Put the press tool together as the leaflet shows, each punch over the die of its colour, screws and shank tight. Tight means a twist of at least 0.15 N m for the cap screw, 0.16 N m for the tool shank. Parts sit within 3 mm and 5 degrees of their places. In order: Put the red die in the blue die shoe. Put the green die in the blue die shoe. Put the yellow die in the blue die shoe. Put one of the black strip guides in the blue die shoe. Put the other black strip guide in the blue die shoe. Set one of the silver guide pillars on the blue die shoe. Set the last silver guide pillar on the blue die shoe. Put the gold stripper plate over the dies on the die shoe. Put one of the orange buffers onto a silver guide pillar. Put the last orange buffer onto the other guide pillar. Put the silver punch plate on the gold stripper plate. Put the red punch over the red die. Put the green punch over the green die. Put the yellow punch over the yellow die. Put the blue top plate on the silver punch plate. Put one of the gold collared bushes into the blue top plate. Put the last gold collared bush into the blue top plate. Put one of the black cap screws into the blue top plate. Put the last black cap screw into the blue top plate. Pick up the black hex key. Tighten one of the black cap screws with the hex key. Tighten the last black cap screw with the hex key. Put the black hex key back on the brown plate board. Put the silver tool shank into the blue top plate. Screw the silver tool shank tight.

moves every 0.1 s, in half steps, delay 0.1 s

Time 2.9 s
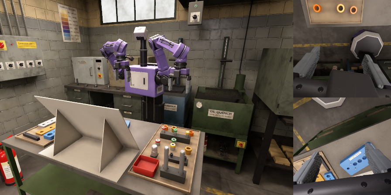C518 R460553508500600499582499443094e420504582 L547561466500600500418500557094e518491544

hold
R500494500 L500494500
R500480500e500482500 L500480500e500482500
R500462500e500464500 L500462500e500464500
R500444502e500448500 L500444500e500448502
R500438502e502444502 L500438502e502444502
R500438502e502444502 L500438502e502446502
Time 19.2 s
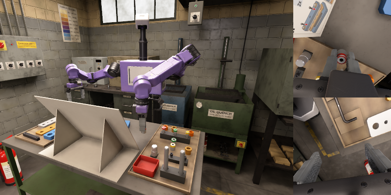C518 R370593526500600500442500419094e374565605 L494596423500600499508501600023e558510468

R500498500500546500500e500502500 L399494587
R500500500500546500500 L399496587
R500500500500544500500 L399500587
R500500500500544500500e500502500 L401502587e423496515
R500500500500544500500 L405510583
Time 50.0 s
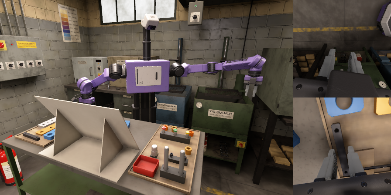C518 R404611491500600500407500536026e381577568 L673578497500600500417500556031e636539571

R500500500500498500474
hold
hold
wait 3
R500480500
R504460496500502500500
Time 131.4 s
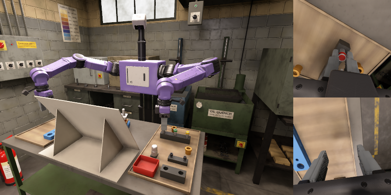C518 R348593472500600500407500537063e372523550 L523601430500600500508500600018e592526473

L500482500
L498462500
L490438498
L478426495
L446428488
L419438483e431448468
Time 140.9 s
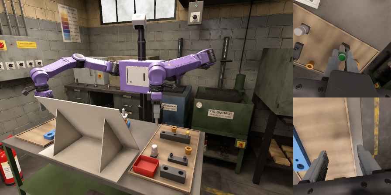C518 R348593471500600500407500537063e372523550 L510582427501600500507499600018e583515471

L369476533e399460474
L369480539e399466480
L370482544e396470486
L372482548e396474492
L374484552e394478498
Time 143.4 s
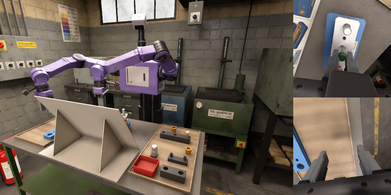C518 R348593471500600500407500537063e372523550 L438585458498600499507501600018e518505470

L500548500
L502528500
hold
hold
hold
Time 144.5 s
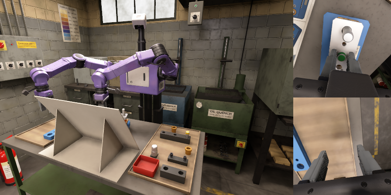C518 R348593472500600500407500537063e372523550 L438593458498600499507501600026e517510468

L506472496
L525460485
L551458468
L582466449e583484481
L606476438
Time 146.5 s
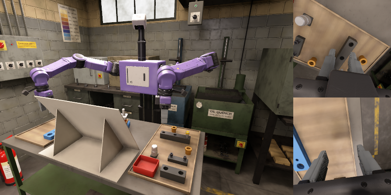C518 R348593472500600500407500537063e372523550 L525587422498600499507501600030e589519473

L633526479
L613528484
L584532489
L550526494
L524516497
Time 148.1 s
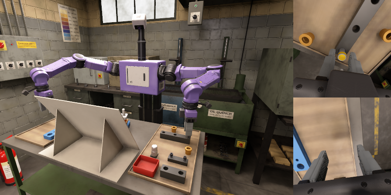C518 R348593471500600500407500537063e372523550 L551601418500600501507499600030e603536483

hold
L500498500498500500469
hold
hold
hold
hold
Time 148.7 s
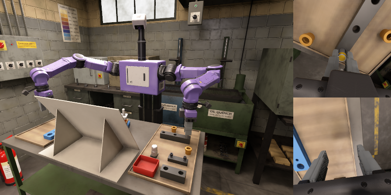C518 R348593471500600500407500537063e372523550 L551601418500600500507500600018e603537483

hold
L500482500
L500462500
L492438502
L478428503
L446430508
L416440511
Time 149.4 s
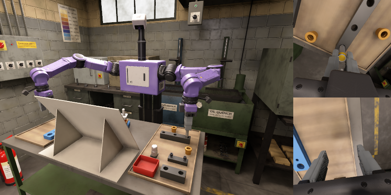C518 R349593471500600500407500537063e372523550 L550593418500600499507501600018e603535483

L391450518
L379456522e435424460
L375462526e429432462
L373466530e423436463
L373470532e419440467
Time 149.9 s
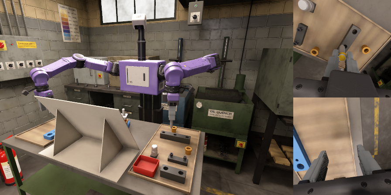C518 R348593471500600500407500537063e372523550 L528581422501600500507500600018e592520476

L373470536e415444471
L375474540e413450475
L374474542e411456479
L376478546
L376480550
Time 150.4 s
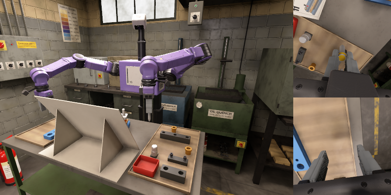C518 R348593471500600500407500537063e372523550 L501575429501600499507500600018e574507469

L378482554
L378484556e404474495
L380488558
L382490562
L384496564
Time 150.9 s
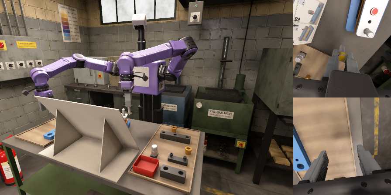C518 R348593472500600500407500537063e372523550 L475572440501600500507500600018e553500468

L386502568e402494509
L394512566
L406522563
L430532546
L457534531
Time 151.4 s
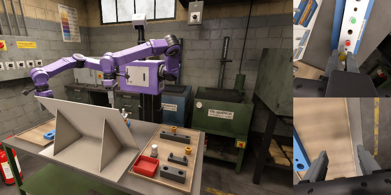C518 R348593472500600500407500537063e372523550 L452573454501600500507500600018e532499470

L480526513
hold
hold
hold
hold
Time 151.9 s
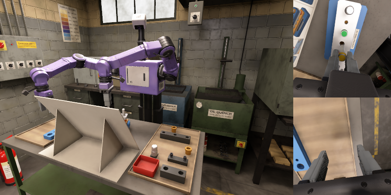C518 R348593471500600500407500537063e372523550 L446578458500600500507500600018e526500471

L500508500
L500520498
L500530498
L500534500
L500546500
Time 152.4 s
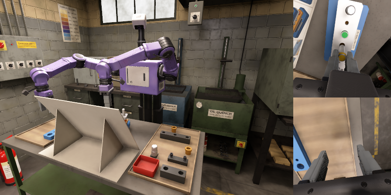C518 R348593471500600500407500537063e372523550 L446581458500600500507500600018e525501470

L500558500e490526486
L502560500
L500548500
L502528500
hold
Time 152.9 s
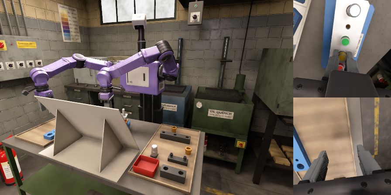C518 R348593471500600500407500537063e372523550 L446592457500600500507500600018e524505468

L502502502
hold
hold
R508486496 L500502500500500500510
R520476489 L500498500500500500508
R545474474 L502484500
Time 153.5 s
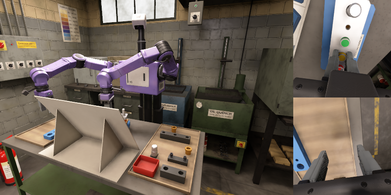C518 R348593471500600500407500538063e372523550 L446593458500600499507501600018e523506467

R567484458 L506462500
R586500445 L524440497
R598514439 L546428492e558466506
R600528437 L581434487e586468501
R600538439498500500503 L607452484e608474500
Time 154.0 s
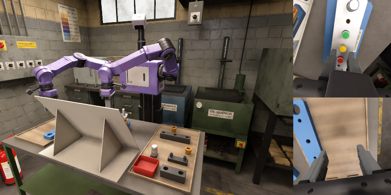C518 R362590463500600501407500537063e377521544 L449585457500600499507501600026e528502469

R590548445 L625474480e620484500
R578552453 L631490481502500498516e624496502
R553550468 L633504481e624508504
R531544481 L633512481e624516508
R512528492 L631520481e624526512
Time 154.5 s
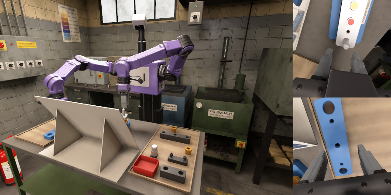C518 R380600452500600500407500538066e383526533 L474579453499600499507501600042e553499469

R504512496 L631524481e623536518
L631530481e621548522
L631532481
L629538480
L629542482
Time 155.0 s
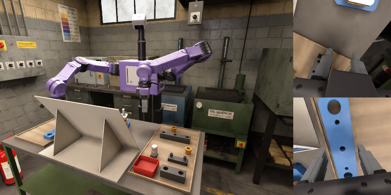C518 R382603450500600500407501538066e384528532 L501584449499600500507500600042e579507473

L627546482500502498500e610610546
L623548484e606646552
L615554484e590668555
L603556486e564662556
L578554489e538622549
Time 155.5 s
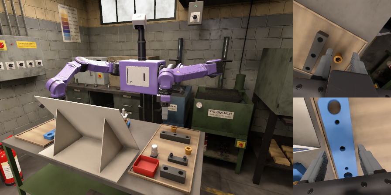C518 R382603451500600500407501538066e384528532 L528593445499600500508500600042e603533483

L552546492
R498502502 L528530497
hold
hold
hold
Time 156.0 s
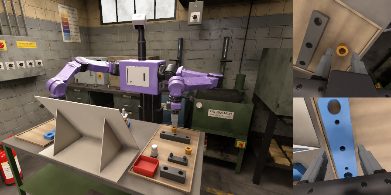C518 R382603451500600500407501538066e384528532 L539601443500600500508500600042e608550491

R500518500
R498536500
R498548500
R498542500
R500528500
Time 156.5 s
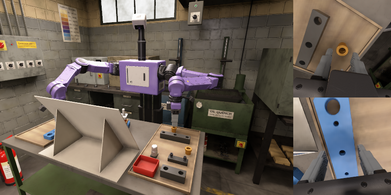C518 R382609451500600500407501538066e384530531 L539601443500600500508500600042e608550491

hold
hold
hold
R500500500500500500460
R500500500500500500460
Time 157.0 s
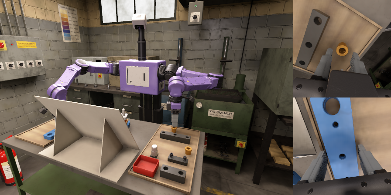C518 R382612451500600500407500538065e384532531 L539601444500600500508500600042e608550491

R500500500500500500460
R500500500500500500490
R500500500500500500490
R500500500500500500490
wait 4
R500480500
R502458504
R513428520500504500500
R527410541500510502500
R540404553500522502500
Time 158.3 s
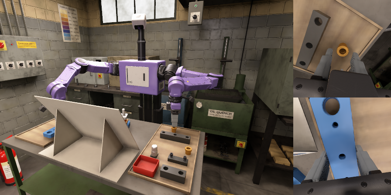C518 R382607451500600500407500538056e383529532 L539601443500600500508500600042e608550491

R546410554500534500500
R551422544500544498500e495444538
R553430534502548498500
R559436526502548500500
R565440522502548500500
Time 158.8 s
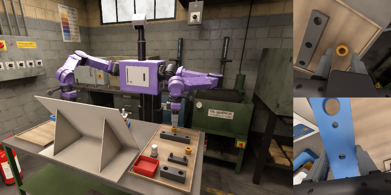C518 R391590461500600500419500559056e380516542 L539601444500600500508500600042e608550491

R571444518500548500500
R574448515500548500500
R576454509500548500500
R578460505500548500500
R582466499500548500500
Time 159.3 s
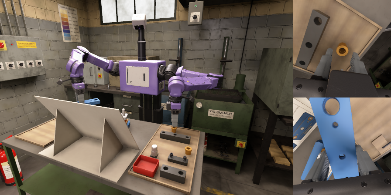C518 R406579465500600500446500584056e383509544 L539601443500600500508500600042e608550491

R582472497500548500500
R584476491500546500500
R584482489500546500500
R587488485498546500500
R587494483500546500500
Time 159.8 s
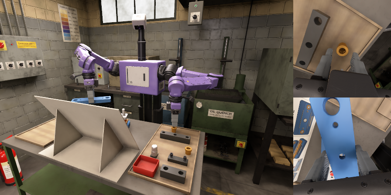C518 R423573464500600500479500598056e389506539 L539601443500600500508500600042e608550491

R593504477498540500500
R597514473500532500500
R581526477
R557530484500508500500
R526524493
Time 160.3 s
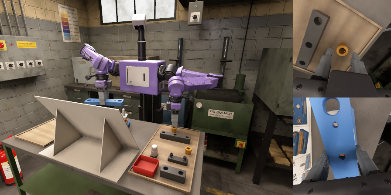C518 R443575459500600500506500600056e400507529 L539601443500600500508500600042e608550491

hold
hold
hold
hold
R500504498
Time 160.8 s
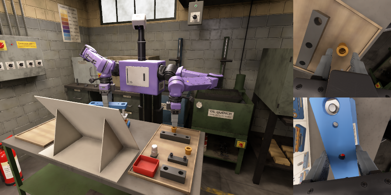C518 R446579458500600500507500600056e402508527 L539601443500600500508500600042e608550491

R498512496
R498518496500502500500
R498522498
R500534500
R502548502
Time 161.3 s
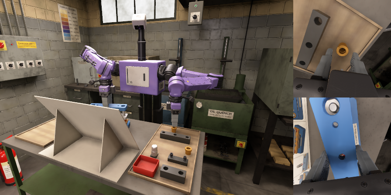C518 R446582457500600500508500600056e402510526 L539601443500600500508500600042e608550491

R502550504
R502542504
R500524502
hold
R500500502500498500490
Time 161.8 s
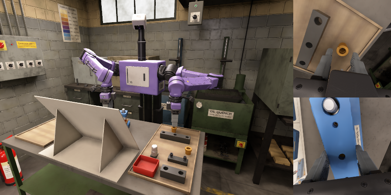C518 R446592457500600500508500600055e401514524 L539601443500600500508500600042e608550491

R500500502500498500490
R500500502500498500490
hold
hold
hold
R500502502500500500510 L500516500
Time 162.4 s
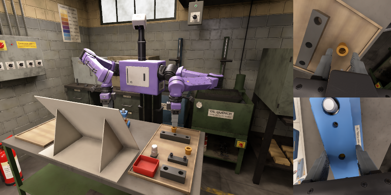C518 R446592457500600500507500600056e400514524 L539601443500600500508500600042e608550491

R500500500500500500507 L500530502
R500484500 L500540502
R498466504 L500536502
R487456524 L500524500
R474458549 L500512500500500500460
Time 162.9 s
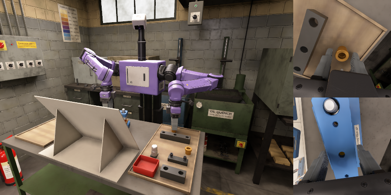C518 R446589458500600500507500600063e400513525 L539608444500600500508500600042e608551491

R453470576500504500500 L500502500500500500460
R439484596502508500500 L498498502500500500467
R426498605502514500500
R420506607502516500500
R414512603502518500500
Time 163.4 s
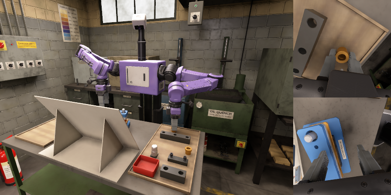C518 R435584475500600499512501599063e388508538 L539608444500600500508500600029e608551491

R411516599502518502460e436500606
R407522595502518502460
R403526589502518502460
R399532583502518500500
R395536576502516500500
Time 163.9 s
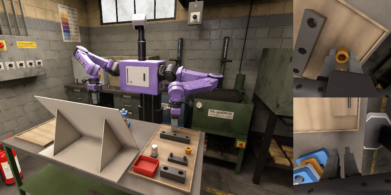C518 R416588495500600499525501597015e374509561 L539608444500600500508500600029e608551491

R393542570502516500500
R394548564502516500500
R400556557502514502500
R412562545502510502500
R437562532
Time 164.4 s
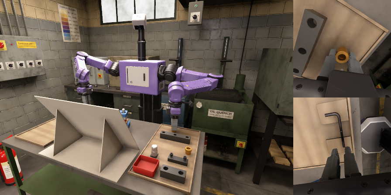C518 R394598508501600499536500593015e366519583 L539608444500600500508500600029e608551491

R461554519
R482534509
R492516504
hold
hold
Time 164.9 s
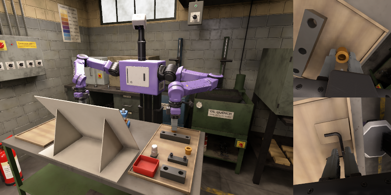C518 R387606511500600500537500593015e365525588 L539608444500600500508500600029e608551491

R500500500
L500496500
L498480500
L490458498
L464436497
L434424494
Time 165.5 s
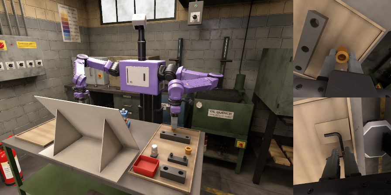C518 R387606511500600500537500593015e365525588 L538604444500600500508500600029e608550490

L402424491
L382430490
L370438493
L366444497
L364450503e382414452
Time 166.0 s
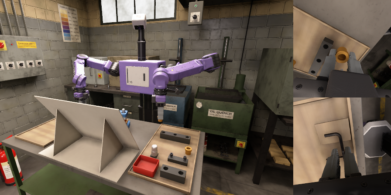C518 R387606511500600500537500593015e365525588 L517590442501600500508500600029e593520477

L364454505e379432460
L362456509e379446468
L362458511e377454476
L359460517e376464484
L361464519e376470490
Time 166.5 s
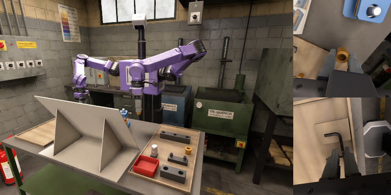C518 R387606511500600500537500593015e365525588 L488580443501600500508500600029e567505468

L361466523e376478496
L361468525e376486502
L363470529e376494510
L363474533500498502500e377500516
L363476537e377506524
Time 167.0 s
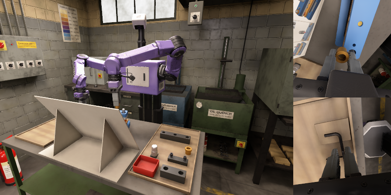C518 R387606511500600500537500593015e365524588 L458573448501600500508500600029e540500468

L364478541e377514528
L368486541e381524534
L378492542e389530536
L405506535
L433514526
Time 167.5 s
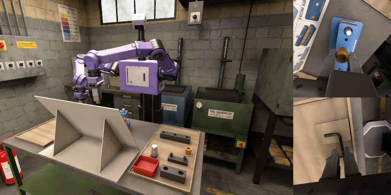C518 R387606511500600500537500593015e365524588 L431570457501600501507499600029e514503474

L466512513
L486508504
hold
hold
hold
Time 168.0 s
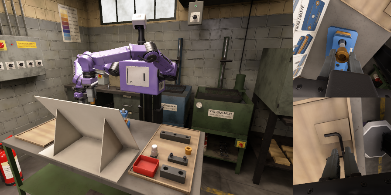C518 R387606511500600500537500593015e365524588 L424572459500600500507500600029e506507477

L500514500
L502528500
L502538500
L502536500
L502532500
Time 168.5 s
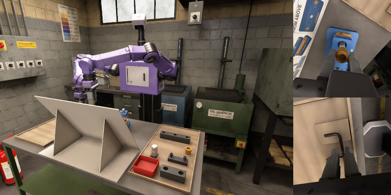C518 R387606511500600500537500593015e365524588 L424576459500600500507500600029e505508476

L502530500
L502538502
L500548502
L502548502
L502540502e498518490
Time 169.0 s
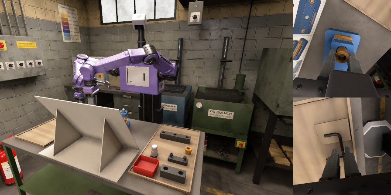C518 R387606511500600500537500593015e365524588 L424584459500600500507500600029e505510475

L502522500
hold
hold
hold
L502500500500500500510
L502500500500500500508
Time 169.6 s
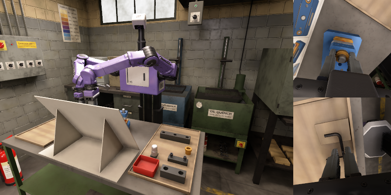C518 R387606511500600500537500593015e365524588 L424588459500600500507500600029e505513474

hold
L500500500
L500490500
L500470500
L510452494
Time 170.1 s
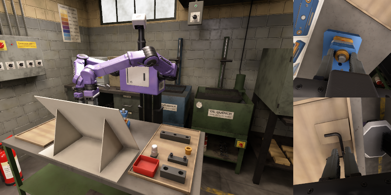C518 R387606511500600500537500593015e365524588 L425588459500600500507500600037e505512474

L531442485
L561448470
L592460453e587464471
L614478440e603472466
L624492434e611482464
